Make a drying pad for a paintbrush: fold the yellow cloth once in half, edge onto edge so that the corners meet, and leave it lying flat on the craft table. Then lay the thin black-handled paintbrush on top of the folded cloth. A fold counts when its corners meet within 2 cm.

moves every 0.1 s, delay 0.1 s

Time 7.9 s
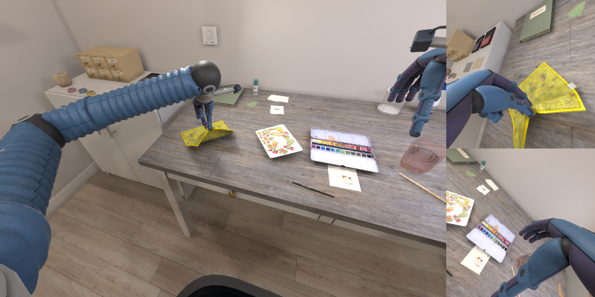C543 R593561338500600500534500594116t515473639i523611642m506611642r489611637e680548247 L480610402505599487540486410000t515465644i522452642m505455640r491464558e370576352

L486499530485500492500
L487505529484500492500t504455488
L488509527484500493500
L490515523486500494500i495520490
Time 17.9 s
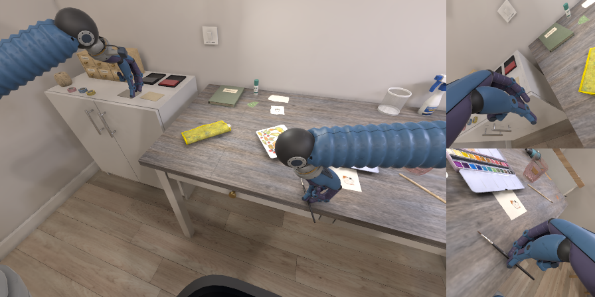C543 R558627330495600501600505496000t515531644i523545641m507546642r491534562e650552295 L416576411500600500485500401024t515478644i523438642m506439642r491468570e326554305

hold
R500500499500500500500
hold
hold
R500500499500498500500
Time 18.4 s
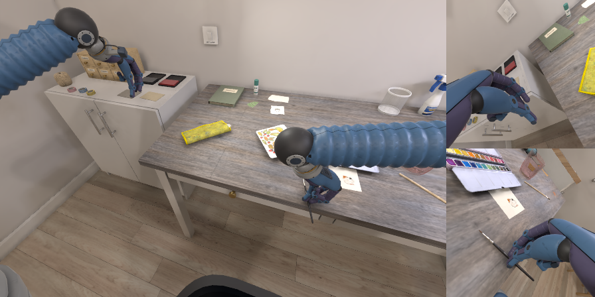C543 R558627330495600500600505492000t515531644i523545641m507546642r491534562e650553295 L416575411500600500485500401024t515478644i523438642m506439642r491468570e326554305

R500500498500496500500e498492502
R500500498500493500500e496481503
R500500499500491500500e496473503
R500500499500491500500e495475503
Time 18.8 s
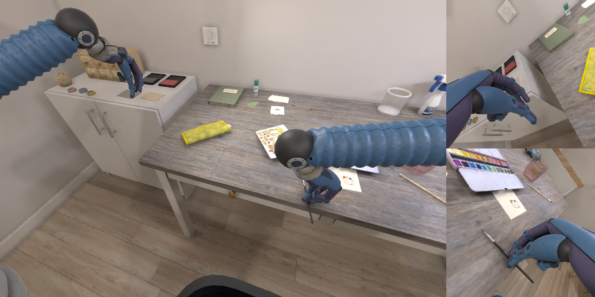C543 R558627330496600500600504499000t515531644i523546641m507545642r491534562e650549295 L416576411500600500485500401024t515478644i523438642m506439642r491468570e326554305

R500500498500493500500e495480503
hold
hold
hold
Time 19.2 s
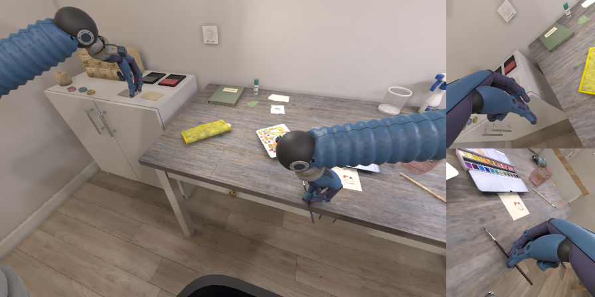C543 R558627329496600499600504507000t516531644i523546641m506545642r491534562e649540295 L416575411500600500485500401024t515478644i523438642m506439642r491468570e326554305

hold
Rt499506500m500499500
Rt499504500i500499500e498498502
R500499499t500501500i500499500m500499500e496492503
R500497499500499500500t500499500i500501500m500501500e495489503
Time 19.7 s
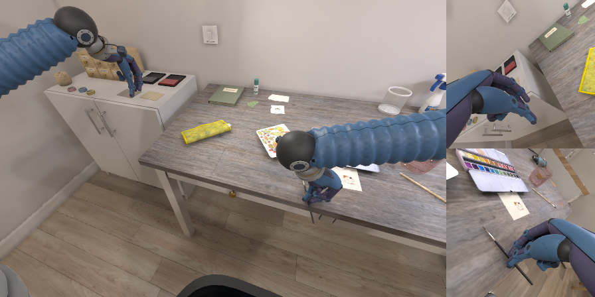C543 R558627329495600499600505507000t515531644i523546641m507545642r491534562e648539295 L416575411500600500485500401024t515478644i523438642m506439642r491468570e326554305

R501497499e496488502
R500496497t500499500i500502500m500502500e495483502
R499497491500500501500t500498500i500503500m500503500r500500501e492477502
R498498485499501501500t500494500i500508500m500509500r500498504e491478503
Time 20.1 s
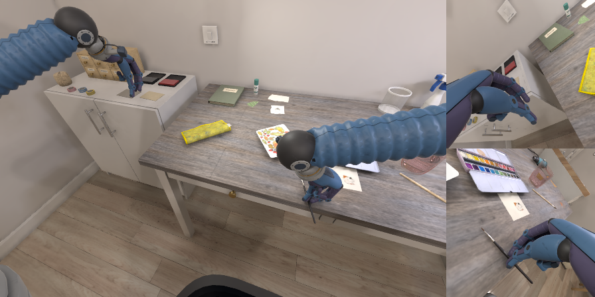C543 R558627329495600499600505508002t516530644i523547641m507546642r491534562e647533296 L416575411500600500485500401024t515478644i523438642m506439642r491468570e326554305

R498499480498501501500t499493500i500509500m500511500r500498506e495489502
R497501479497501501500t499495500i500507501r500498506
R498499481t500499500
R499502484498500501500t500501500r500500502
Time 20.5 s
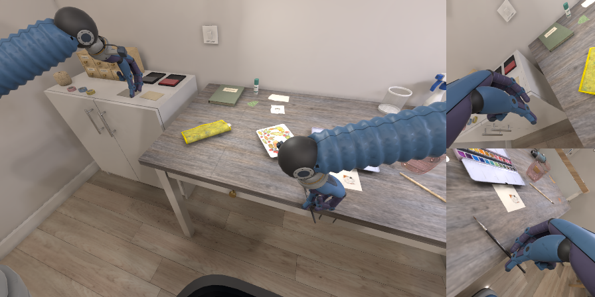C543 R556626322494600497600506507018t515524644i523557642m507557642r491532568e645527296 L416575411500600500485500401024t515478644i523438642m506439642r491468570e326554305

R499505490
R499505496r500500501
R500503499
hold
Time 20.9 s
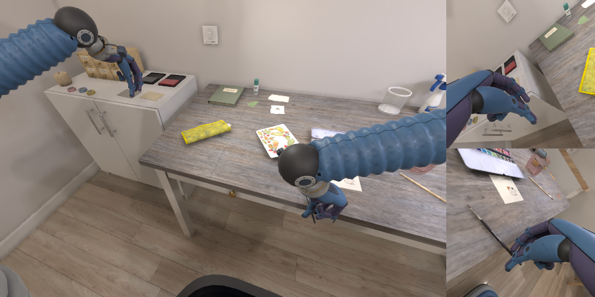C543 R555629318493600495600507506018t515525644i523558642m507558642r491531570e646529296 L416575411500600500485500401024t515478644i523438642m506439642r491468570e326554305

hold
Ri501499500m500499500
Rt500504500i501496500m500496500
Rt500505500i500495500m500495500
Rt500505500i500494500m500495500
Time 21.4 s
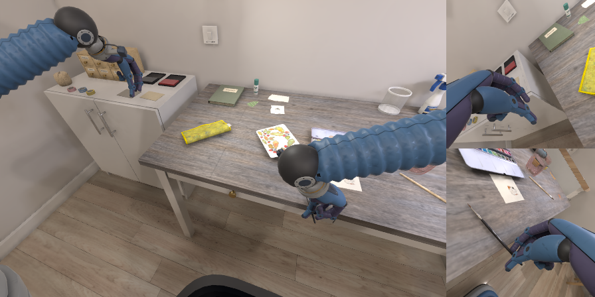C543 R556629318493600495600507506016t515526644i524556642m507557642r491531570e646529296 L416575411500600500485500401024t515478644i523438642m506439642r491468570e326554305

Rt500504500i500494500m500495500
Rt500504500i500494500m500495500
Rt500499500i500497500m500494500
Rt500501500i499498499m500499499
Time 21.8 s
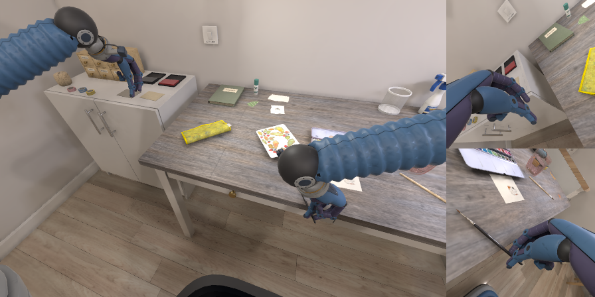C543 R556629318493600495600507506004t515530644i524549643m507550643r491531570e646529296 L416575411500600500485500401024t515478644i523438642m506439642r491468570e326554305

Rt500506500i499497498m499499498r500500498
Rt501512500i498496498m499498498r500500496
Rt501512499i499495498m500496498
Rt501510499r500501496
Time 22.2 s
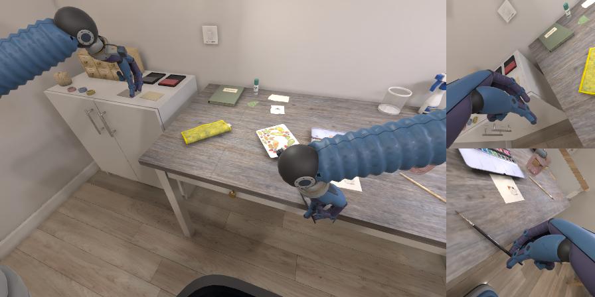C543 R556629318493600495600507506003t515531645i524548642m506550642r491531568e646529296 L416575411500600500485500401024t515478644i523438642m506439642r491468570e326554305

Rm500495497r500501496
Ri498494497
Rr500501497
Rr500501497
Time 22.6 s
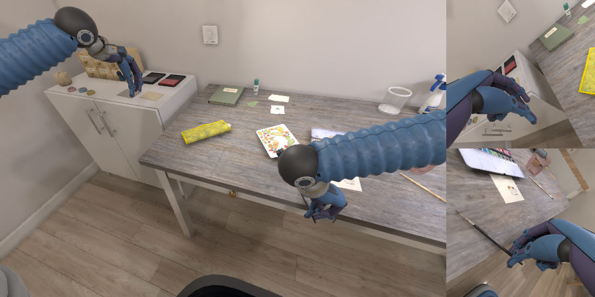C543 R556629318493600495600507506002t515532644i524548643m507550642r491532563e646529296 L416575411500600500485500401024t515478644i523438642m506439642r491468570e326554305

hold
Rr500501497
hold
R500499500
